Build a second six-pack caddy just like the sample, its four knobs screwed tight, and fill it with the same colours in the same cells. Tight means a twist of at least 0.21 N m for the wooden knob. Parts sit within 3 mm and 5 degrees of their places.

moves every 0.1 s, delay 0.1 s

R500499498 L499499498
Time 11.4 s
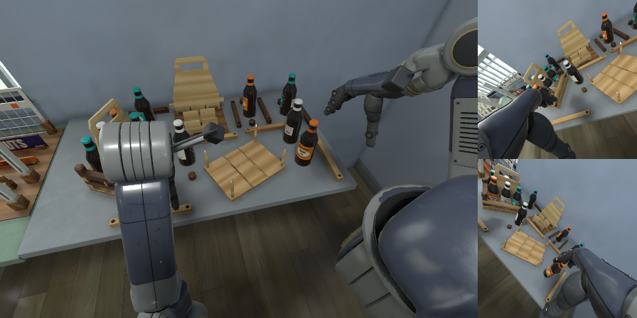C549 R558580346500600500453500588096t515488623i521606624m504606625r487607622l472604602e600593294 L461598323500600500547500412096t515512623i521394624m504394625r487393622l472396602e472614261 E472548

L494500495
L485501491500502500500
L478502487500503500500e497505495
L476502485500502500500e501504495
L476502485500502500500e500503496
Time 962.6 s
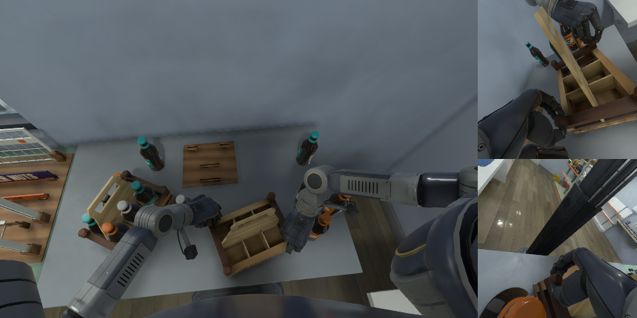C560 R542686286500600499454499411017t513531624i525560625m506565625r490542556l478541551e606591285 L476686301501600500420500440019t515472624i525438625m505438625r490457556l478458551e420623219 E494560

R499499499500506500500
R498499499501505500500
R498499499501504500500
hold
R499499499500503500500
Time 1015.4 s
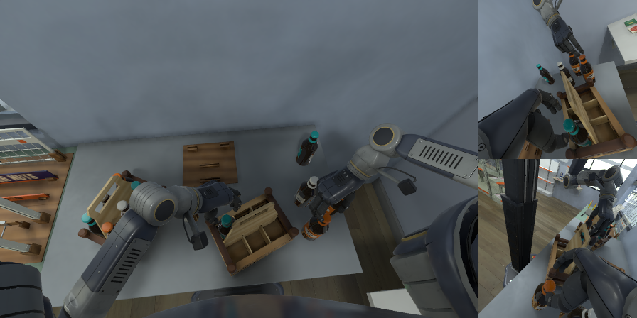C560 R562656298508595470404499473048t515515624i524578625m506578625r490541566l479539559e620572269 L489654298511599492421503439046t515484624i524423626m507423625r490459566l479461560e421625225 E494560

L473495509
L468499511499500500500
L467501512499501501500
L468501513499501501500e515505507
L469500512e518506510
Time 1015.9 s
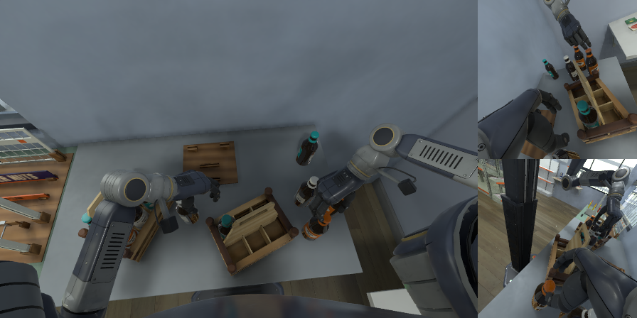C560 R562656298508595470404499473048t515515624i524578625m506578625r490541566l479539559e621572269 L472652305510599490421502439046t515484624i524423626m507423625r490459566l479461560e428627226 E494560

L470500512499500500500e524507513
L471500511e531507517
L474501509499500501500
L478503507
L484507505499500501500
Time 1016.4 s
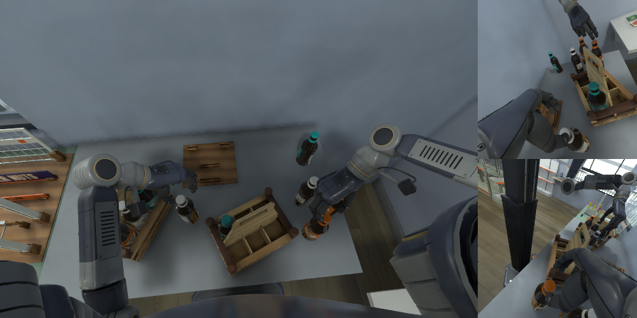C560 R562656298508595470404499473048t515515624i524578625m506578625r490541566l479539559e621572269 L458653311510599488421501439046t515484624i524423626m507423625r490459566l479461560e441630233 E494560

L490514502
L495514500500500500500
hold
hold
hold
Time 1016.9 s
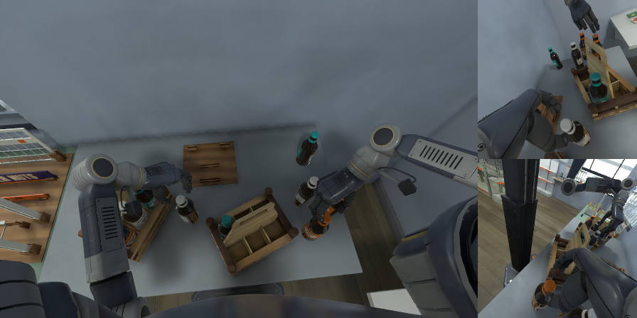C560 R562656298508595470404499473048t515515624i524578625m506578625r490541566l479539559e621572269 L455657312510599488421500439046t515484624i524423626m507423625r490459566l479461560e445630235 E494560

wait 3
L500500499
hold
L500500499
hold
hold
L499503498
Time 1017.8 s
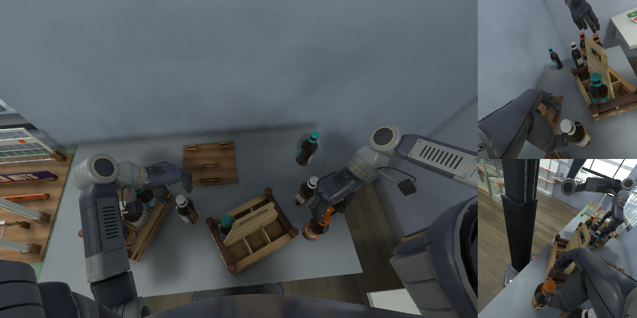C560 R562656298508595470404499473048t515515624i524578625m506578625r490541566l479539559e621572269 L455657312509599488421500439046t515484624i524423626m507423625r490459566l479461560e445630235 E494560

L499508497
L498512496
L498513497e484498491
L498514498
L498514498
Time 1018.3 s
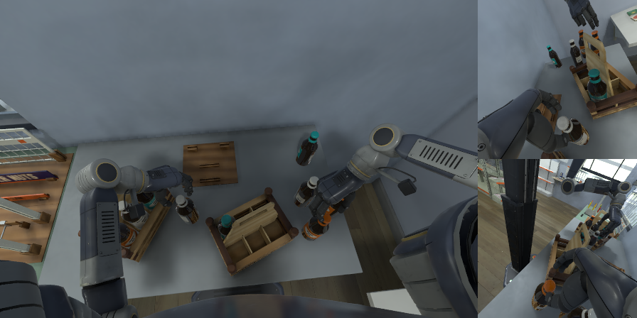C560 R562656298508595470404499473048t515515624i524578625m506578625r490541566l479539559e621572269 L455663312509599488421500439046t515484624i524423626m507423625r490459566l479461560e438630231 E494560

L499513499
L500510499
L500505498
hold
hold
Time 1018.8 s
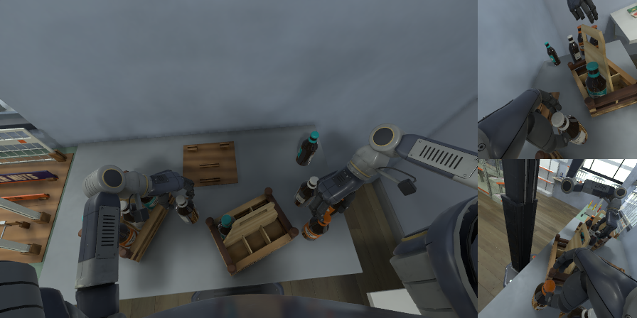C560 R562656298508595470404499473048t515515624i524578625m506578625r490541566l479539559e621572269 L455668311510599488421500439046t515484624i524423626m507423625r490459566l479461560e436629229 E494560

hold
Lt500495500i500505500m499505500
hold
L500500499t500495500i500506500m500505500
Lt500496500i500506500m500505500
Lt500496500i500506500m500505500
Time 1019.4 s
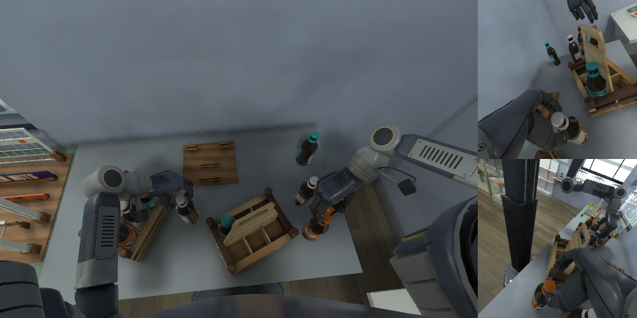C560 R562656298508595470404499473048t515515624i524578625m506578625r490541566l479539559e621572269 L455668311510599488421500439036t515479624i523429626m506428625r490459566l479461560e436629229 E494560

Lt500496500i500506500m500505500
Lt500496500i500506500m500505500
Lt500496500i500506500m500502500
Lt500496500i500506500m500499500
Lt500495500i500501500
